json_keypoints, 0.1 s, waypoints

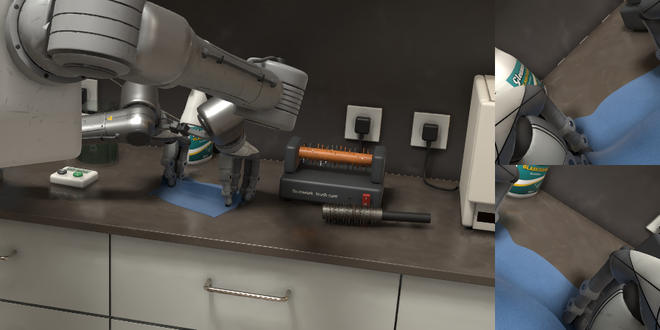R 614 255 916, 3 1 -100, 87 50 3, 27, tips 12 11 133, 25 54 135, 6 55 135, -11 52 132. L 538 394 917, 3 1 -100, -88 -48 -3, 0, tips 17 -40 135, 25 -52 135, 5 -52 135, -11 -51 132. Camera -291 -1160 1529, 52 79 -31, 84 -54 5
{"right": {"points": [610.7, 254.0, 1036.4, 593.5, 243.7, 915.7, 634.6, 267.3, 917.1], "thumb": [12.1, 10.6, 133.4], "index": [24.9, 53.7, 135.5], "middle": [6.3, 54.9, 135.2], "ring": [-11.2, 52.4, 131.9]}, "left": {"points": [534.5, 392.1, 1037.0, 528.8, 388.7, 916.8, 546.4, 398.3, 917.3], "thumb": [16.7, -39.6, 134.5], "index": [24.8, -52.3, 135.1], "middle": [5.1, -51.6, 135.1], "ring": [-11.0, -51.5, 131.5]}}

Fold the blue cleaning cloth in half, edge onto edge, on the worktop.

{"right": {"points": [610.6, 254.5, 1030.7, 604.9, 250.9, 910.4, 622.7, 261.1, 911.0], "thumb": [14.6, 37.4, 130.4], "index": [22.0, 43.1, 131.5], "middle": [6.2, 49.5, 133.1], "ring": [-11.2, 52.0, 131.8]}, "left": {"points": [534.2, 392.2, 1036.3, 529.1, 389.4, 916.0, 546.6, 399.0, 916.7], "thumb": [21.3, -74.9, 118.0], "index": [19.4, -32.6, 125.2], "middle": [5.4, -42.0, 129.8], "ring": [-11.0, -52.2, 131.5]}}
